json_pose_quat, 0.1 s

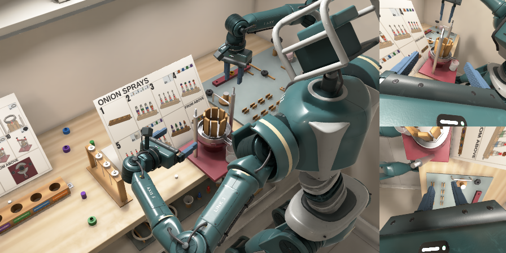R 420 -46 230, 1 0 -100, 95 30 1, 40. L 327 282 203, 25 -95 -21, -97 -25 0, 109. Base. Camera -398 806 1057, 58 -46 -67, -64 -77 -3
{"right": {"position": [0.420, -0.046, 0.230], "rotation": [0.001, 0.593, 0.805, 0.003], "gripper": 0.040}, "left": {"position": [0.327, 0.282, 0.203], "rotation": [0.386, 0.614, -0.475, 0.498], "gripper": 0.109}, "base": [0.000, 0.000, 0.000]}

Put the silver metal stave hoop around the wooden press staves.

{"right": {"position": [0.422, -0.091, 0.227], "rotation": [-0.002, 0.621, 0.784, 0.000], "gripper": 0.047}}
